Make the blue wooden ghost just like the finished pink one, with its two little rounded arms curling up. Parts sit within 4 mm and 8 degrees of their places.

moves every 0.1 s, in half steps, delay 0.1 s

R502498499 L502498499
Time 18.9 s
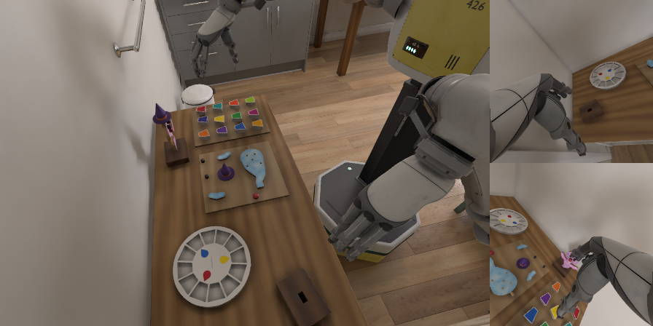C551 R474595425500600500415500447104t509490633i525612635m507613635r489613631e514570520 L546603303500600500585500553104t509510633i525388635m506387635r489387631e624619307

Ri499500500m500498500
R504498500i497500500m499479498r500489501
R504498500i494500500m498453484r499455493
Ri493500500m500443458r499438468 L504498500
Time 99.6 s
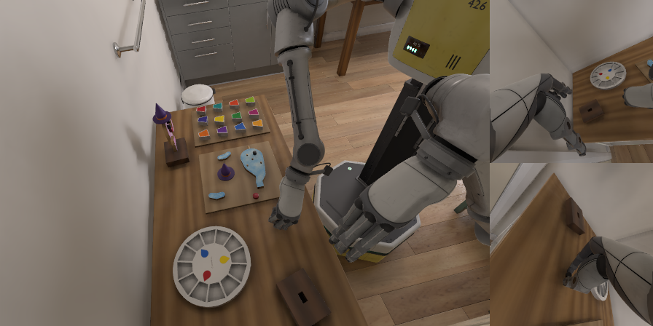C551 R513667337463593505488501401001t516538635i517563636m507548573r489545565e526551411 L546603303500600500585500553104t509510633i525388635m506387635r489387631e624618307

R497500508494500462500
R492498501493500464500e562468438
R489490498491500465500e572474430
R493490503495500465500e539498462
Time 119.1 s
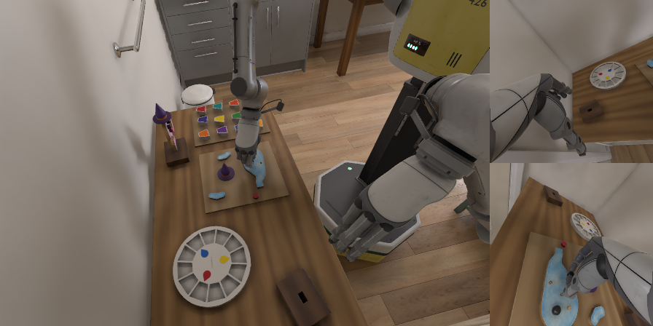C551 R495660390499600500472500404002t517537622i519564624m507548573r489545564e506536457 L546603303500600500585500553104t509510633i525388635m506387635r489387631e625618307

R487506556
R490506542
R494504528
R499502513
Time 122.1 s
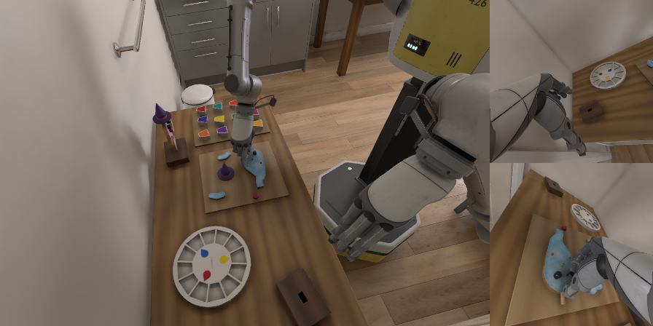C551 R491665401500600500472500404002t517537622i519563624m507548573r489544565e504541469 L546603303500600500585500553104t509510633i525388635m506387635r489387631e625618307

hold
R501500502
R501502502
R502502499
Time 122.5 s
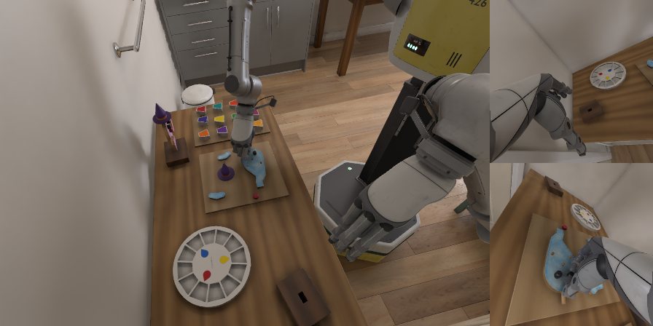C551 R491666401500600500472500404002t517537622i519563624m507548573r489544565e504541469 L546603303500600500585500553104t509510633i525388635m506387635r489387631e625618307

R502502499
hold
R503498501
hold
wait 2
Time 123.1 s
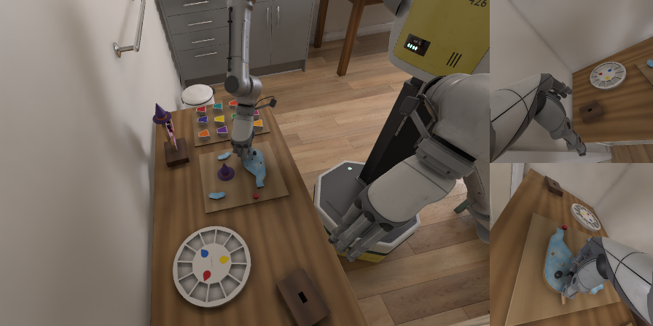C551 R491666401500600500472500404003t517537623i519563624m507548573r489544565e504542469 L546603303500600500585500553104t509510633i525388635m506387635r489387631e625618307

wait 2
Rt500503499
Rt500501500i500499500
Rt500499500i500501500
hold
Rt500499500i500501500
Rt500499500i500501500
Rt500498500i500503500
Rt500498500i500504500
hold
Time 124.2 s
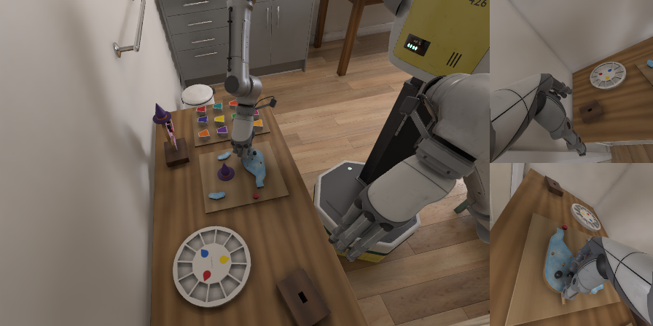C551 R491666401500600500472500404005t517535623i519565623m507548573r489544565e504542469 L546603303500600500585500553104t509510633i525388635m506387635r489387631e625618307

Ri499502500
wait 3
R501496502i500499501
R501494502
R503490501i500499500m500500501r500500501
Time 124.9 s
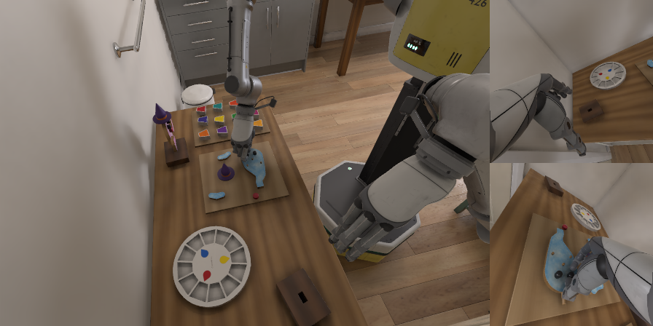C551 R491666401500600500472500404008t517533623i518568624m507548573r489544565e504542469 L546603303500600500585500553104t509510633i525388635m506387635r489387631e625618307

R503486501m500499504r500499503
R503484501m500499505r500499504
R503486501m499500505r500500504
Rr500500503
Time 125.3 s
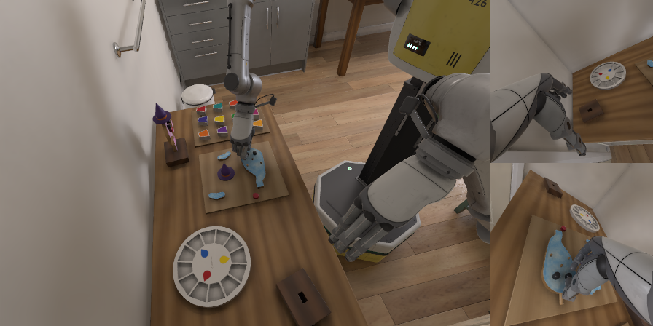C551 R491664401500600500472500404007t517533623i518567624m507547577r489543568e504539469 L546603303500600500585500553104t509510633i525388635m506387635r489387631e625618307

R501496502m500500502
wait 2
Rt500502500i500499500
Rt501505500i500496500
Rt501506500i500495500
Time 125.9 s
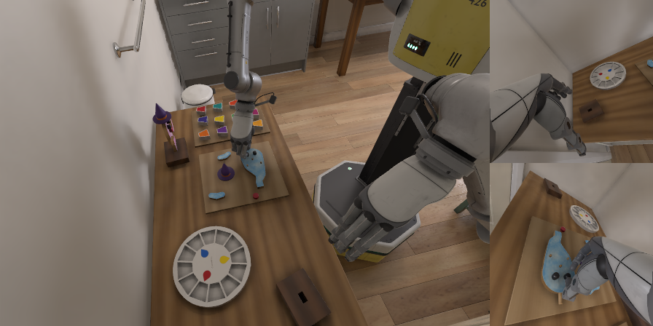C551 R491663401500600500472500404007t517534623i518567624m507547580r489543571e504538469 L546603303500600500585500553104t509510633i525388635m506387635r489387631e625618307

Rt501506500i500495500
Rt501506500i501495500
Rt501506500i501495500
Rt501505500i501495500
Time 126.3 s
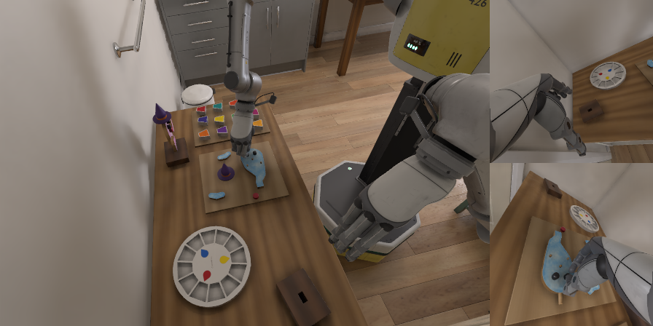C551 R491663401500600500472500404000t518541623i519562624m507547580r489543571e504538469 L546603303500600500585500553104t509510633i525388635m506387635r489387631e625618307

Rt500501499i500499499
R503498501t500505498i500496498m500500499r500500499
Rt501508497i501492496m500500497r500500497
R503500501t501511496i502489495m500500496r500500497
Rt501510496i502490495m500500496r500500497
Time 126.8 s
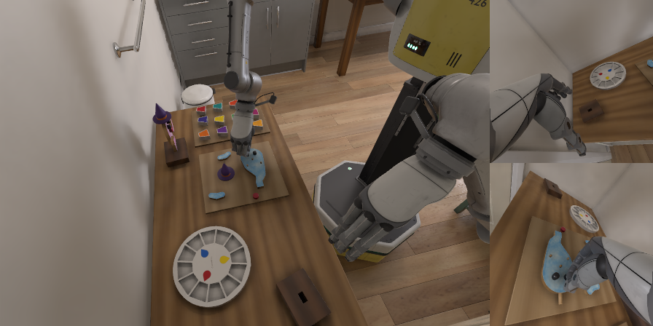C551 R491663401500600500472500404000t519546622i519558623m507547578r489543569e504538469 L546603303500600500585500553104t509510633i525388635m506387635r489387631e625618307

R502502499t501510496m500500497r500500497
Rt501510496m500500497r500500497
Rt501510496m500500497r500501497
Rt501510496m500500497r500501497
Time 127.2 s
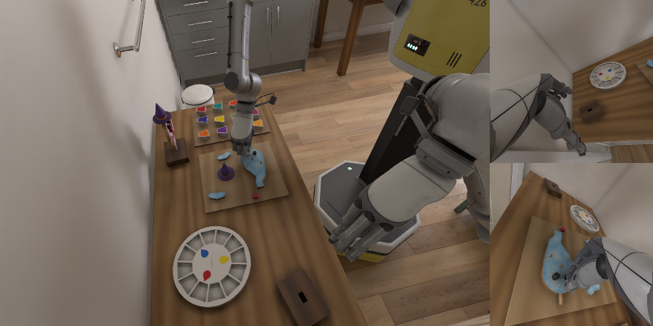C551 R491664401500600500472500404000t519546622i520557623m507547574r489543565e504539468 L546603303500600500585500553104t509510633i525388635m506387635r489387631e625618307

Rt501510496m500500497r500501497
Rt501510496m500500497r500501497
R503502501t501510496m500501497r500501498
R503506501t501510496r500501499
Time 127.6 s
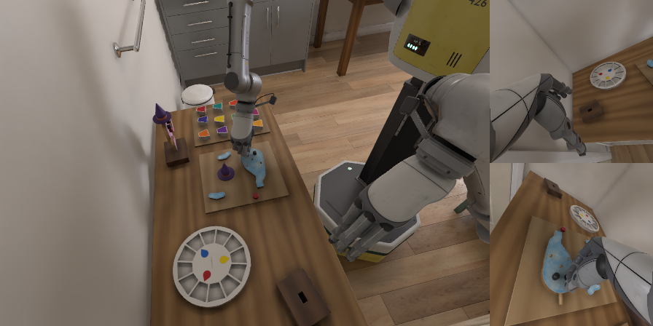C551 R491664401500600500472500404000t519546622i520557623m507547570r489545561e504539468 L546603303500600500585500553104t509510633i525388635m506387635r489387631e625618307

R501508504t501510496m500501499r500501499
R501510504t501510496
Rt501510496
R501512504t501510496
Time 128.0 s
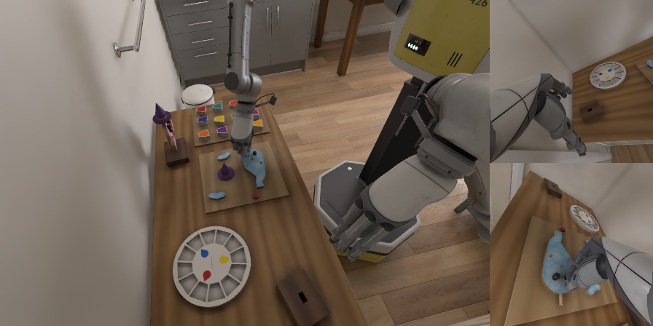C551 R491664401500600500472500404000t519546622i520557623m507548568r489546560e504540469 L546603303500600500585500553104t509510633i525388635m506387635r489387631e625618307

Rt501510496
Rt501510496
Rt501510496
Rt501510496
Rt501510496
Rt501510497
Rt501510497
Rt501510497
R501512504t501510496
Rt501510496
Rt501510497
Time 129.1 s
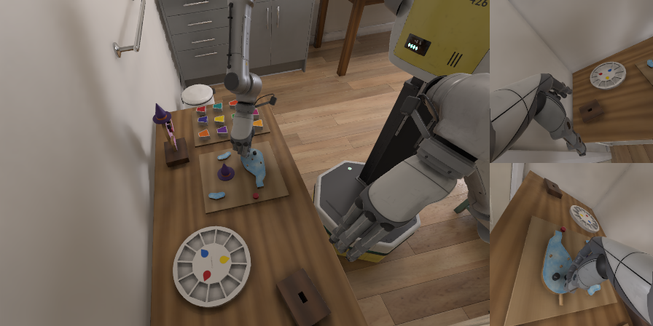C551 R491664401500600500472500404000t519546621i520557622m507548568r489546560e504540468 L546603303500600500585500553104t509510633i525388635m506387635r489387631e625618307

R503504503t500506498i501495498m500500501r500500501
R503494501t499495500i499505500m500498504r500499505
R506484493500504500500t497485501i498514501m500497508r500499506
R510472486500508500500t497483501i498515501m499499510r500497508
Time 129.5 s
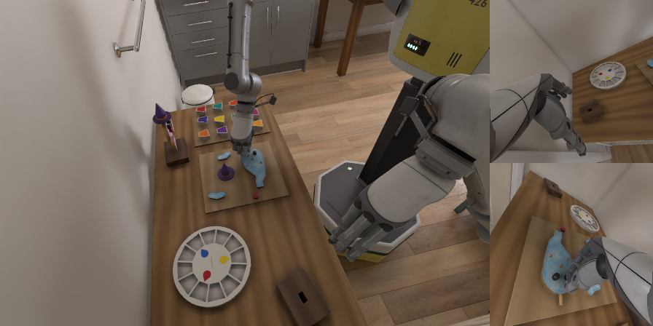C551 R491663401500600500472500404000t519543621i519560623m507547571r489545563e504539468 L546603303500600500585500553104t509510633i525388635m506387635r489387631e625618307

R513474473500516500500r500498507e502492489
R516486462500526500500
R515496456500532500500
R515498454500532500500m500501501
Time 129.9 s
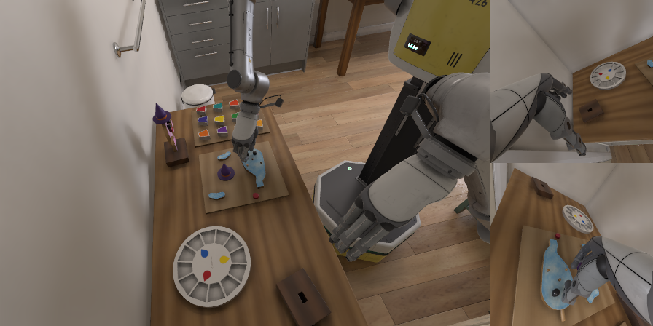C551 R493660394500600500458500409015t516528623i518573624m506546579r489543571e504538468 L546603303500600500585500553104t509510633i525388635m506387635r489387631e625618307

R515498454500532500500
R514496452500532500500
R514494452500532500500
R514494452499532503500
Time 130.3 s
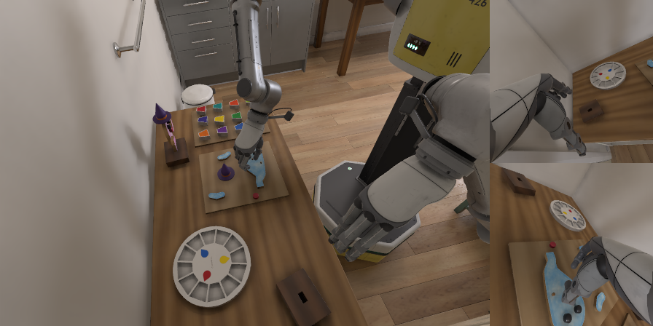C551 R496659384501600501438501422016t516528622i518573624m506547580r489543571e504544463 L546603303500600500585500553104t509510633i525388635m506387635r489387631e625618307

R515500454499532503500e507522446
R511506455500532500500
R506508455500532500500
R503510456501532502500
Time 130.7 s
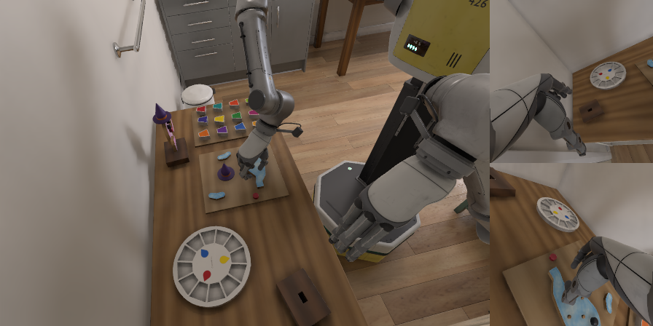C551 R498660374501600500421501439016t516528622i518573624m506547580r489543571e505548453 L546603303500600500585500553104t509510633i525388635m506387635r489387631e625618307

R502514461501532502500
R502514461501532502500
R501512463499528503500
R501512470499524503500
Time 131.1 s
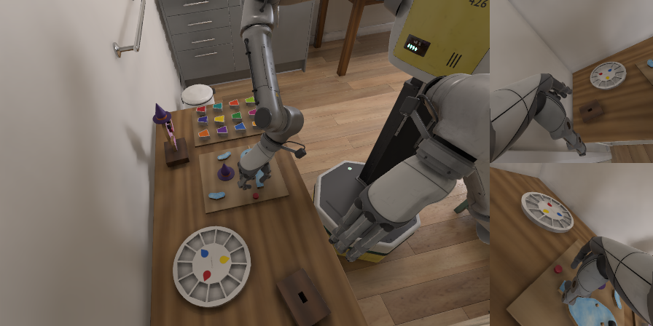C551 R498663365501600501409501459016t516528622i518573624m506547580r489543571e508554441 L546603303500600500585500553104t509510633i525388635m506387635r489387631e625618307

R502510478500518500500
R501506485500514500500
R500502494
hold
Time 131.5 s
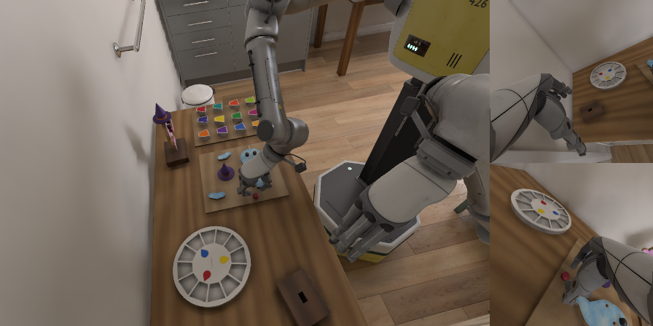C551 R498665360501600501404501471016t516528622i518573624m506547580r489543571e511558434 L546603303500600500585500553104t509510633i525388635m506387635r489387631e625618307

R501498502
hold
hold
R501498502500502500500
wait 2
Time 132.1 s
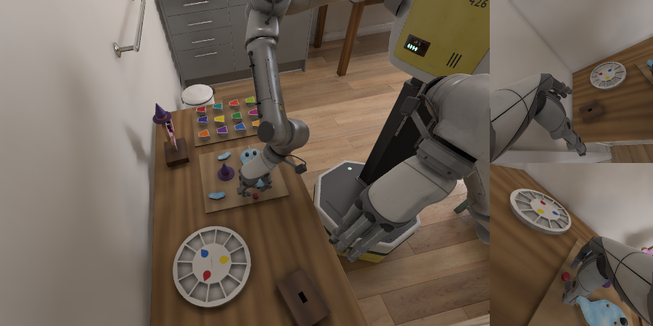C551 R498665360500600501404501471016t516528622i518573624m506547580r489543571e511558434 L546603303500600500585500553104t509510633i525388635m506387635r489387631e625618307

R503504501
R503510501
R503512501
R503512501
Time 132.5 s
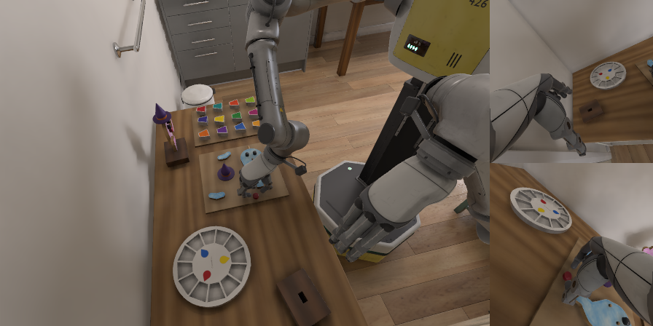C551 R498666360500600501404501472016t516528622i518573624m506547580r489543571e511559433 L546603303500600500585500553104t509510633i525388635m506387635r489387631e625618307

R503510501
R501508502
R501504502
hold
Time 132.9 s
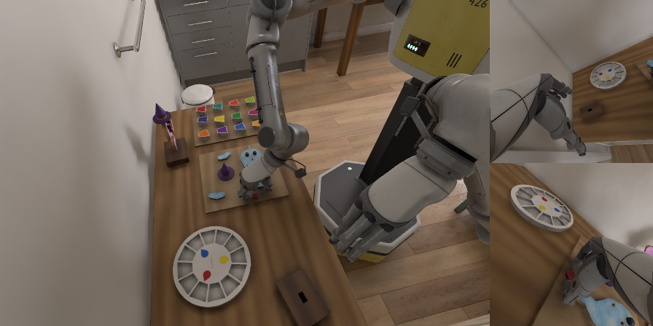C551 R498669359500600501404501472016t516528622i518573624m506547580r489543571e512561432 L546603303500600500585500553104t509510633i525388635m506387635r489387631e625618307

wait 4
R500496504
hold
hold
hold
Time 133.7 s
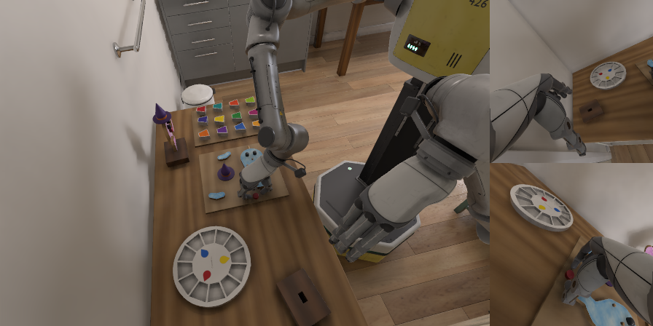C551 R498669360500600501404501472016t516528622i518573624m506547580r489543571e512561433 L546603303500600500585500553104t509510633i525388635m506387635r489387631e625618307

R501500502
R501502502
R503502501
R503502501
hold
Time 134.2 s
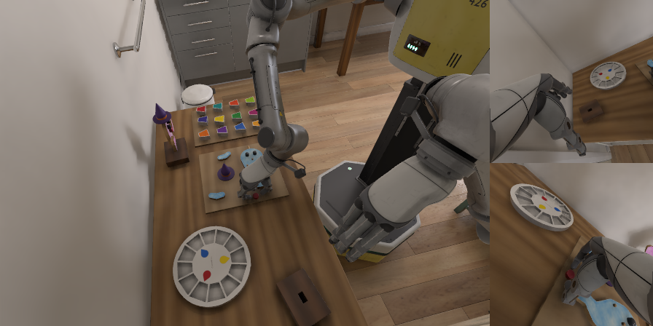C551 R498669360500600501404501472016t516528622i518573624m506547580r489543571e512562432 L546603303500600500585500553104t509510633i525388635m506387635r489387631e625618307

R501502504
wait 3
R501500504
hold
Ri499500501
hold
hold
Rt500501500
Rt501505500i501496500
Ri501495500
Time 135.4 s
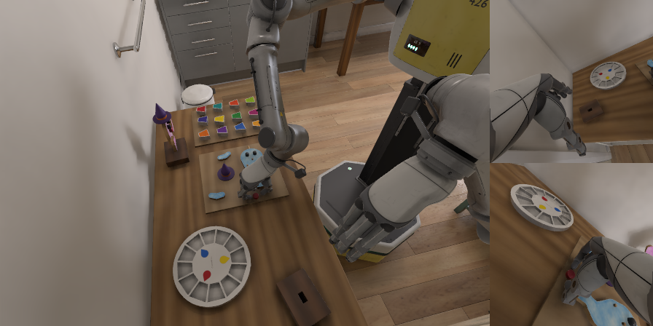C551 R498669360500600501404500471016t516528622i517573624m506547580r489543571e512562432 L546603303500600500585500553104t509510633i525388635m506387635r489387631e625618307

Rt501505500i501495500
Rt501505500i500495500
R503500501t501505500i500495500
Rt501502500i500498500
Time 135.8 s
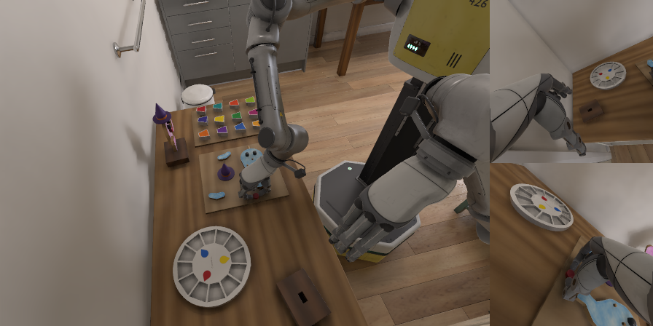C551 R498669360500600501404500472007t517534623i518568624m506547580r489543571e512562433 L546603303500600500585500553104t509510633i525388635m506387635r489387631e625618307

Rt500503499i500498499m500500499r500500499
Rt501505498i501495498m500500496r500500497
Rt500505498
Rt500505498m500500497r500500497
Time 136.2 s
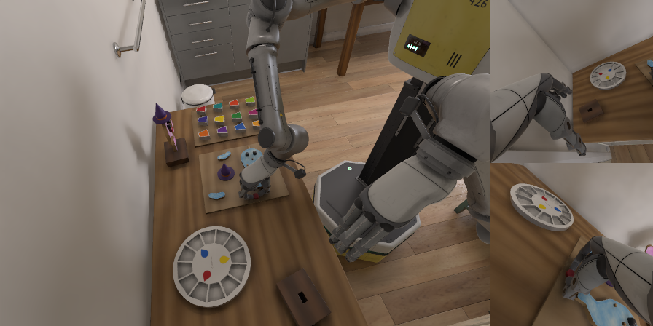C551 R498669360500600501404500472005t517536622i518567623m507547577r489543569e512562432 L546603303500600500585500553104t509510633i525388635m506387635r489387631e625618307

Rt500505499m500500497r500500497
Rt500505499m500500497r500500497
Rt500505499m500500497r500500497
Rt500505499m500500497r500501497
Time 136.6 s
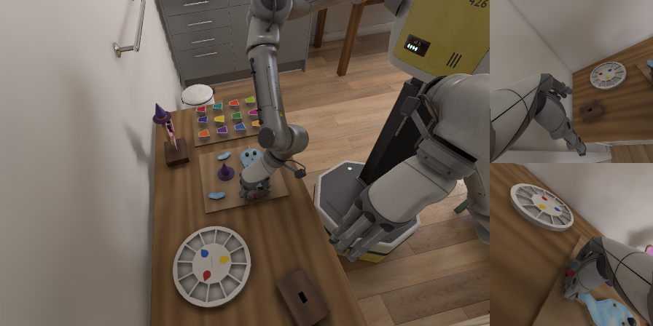C551 R498669360500600501404500472005t517536622i519567623m507547574r489543566e512562432 L546603303500600500585500553104t509510633i525388635m506387635r489387631e625618307

hold
R501500504t500505498m500501497r500501498
hold
Rt500505498r500502499
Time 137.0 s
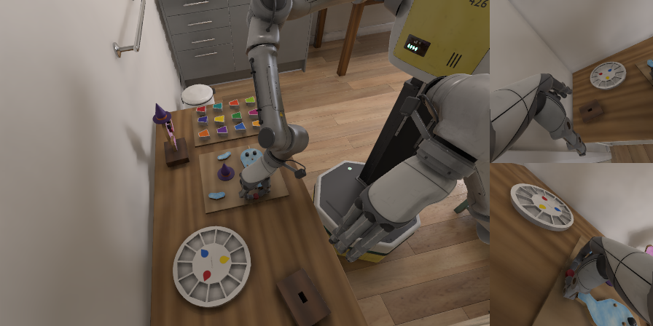C551 R498669360500600501404500472005t517536622i519567623m507548570r489545563e512562432 L546603303500600500585500553104t509510633i525388635m506387635r489387631e625618307

R501502502
R501500502
hold
hold
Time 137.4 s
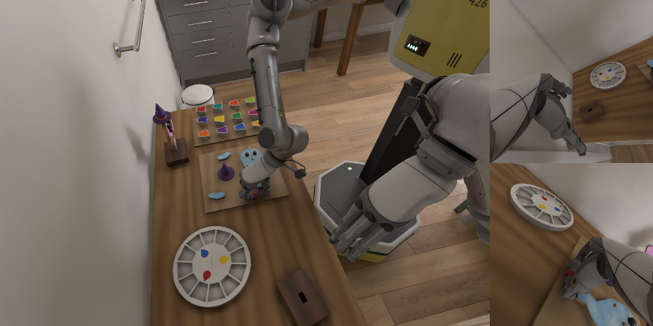C551 R498669360500600501404500472005t517536622i519567623m507548569r489546562e512562432 L546603303500600500585500553104t509510633i525388635m506387635r489387631e625618307

hold
R501498502
R501494502
R501490502
R501486502
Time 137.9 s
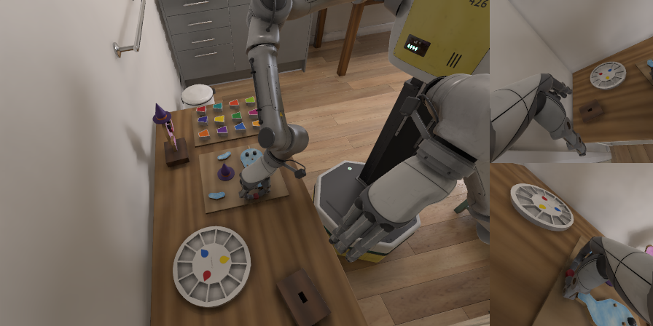C551 R498669360500600501404501472005t517536622i518567623m507548569r489546562e512562432 L546603303500600500585500553104t509510633i525388635m506387635r489387631e625618307

hold
R501494504
hold
R501498502
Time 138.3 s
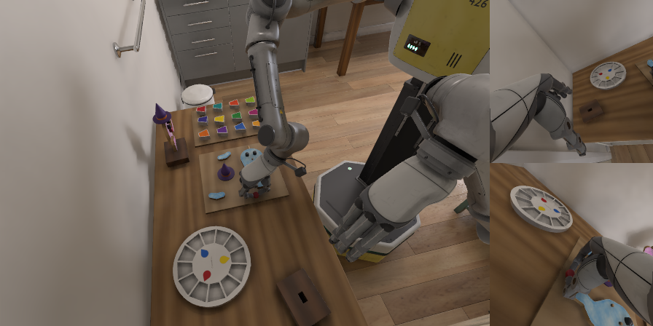C551 R498668360500600501404501472005t517536622i518567623m507548569r489546562e512561433 L546603303500600500585500553104t509510633i525388635m506387635r489387631e625618307

Rt500504499i501495498
R501492504
R503482507498502501500
R501472515498504501500
R500468522498504501500
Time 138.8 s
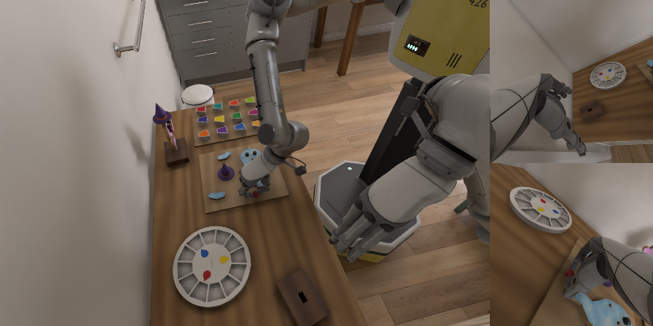C551 R498666360500600500404500472005t517536622i519567623m507548569r489546562e511559433 L546603303500600500585500553104t509510633i525388635m506387635r489387631e625618307

R499470537
R501478553
R501488566
R498494569
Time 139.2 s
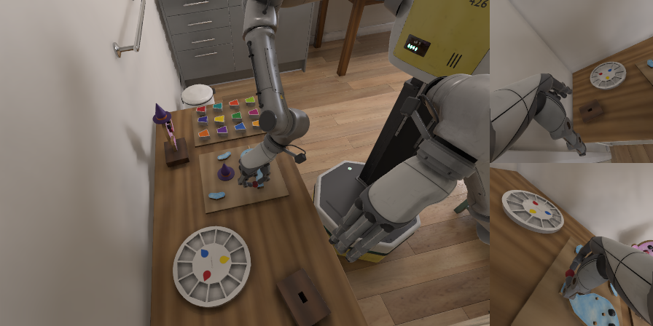C551 R498660367500600499404499474005t517536622i519567623m507548569r489546562e509554440 L546603303500600500585500553104t509510633i525388635m506387635r489387631e625618307

R497496570
R496496568
R498500567
R497504565
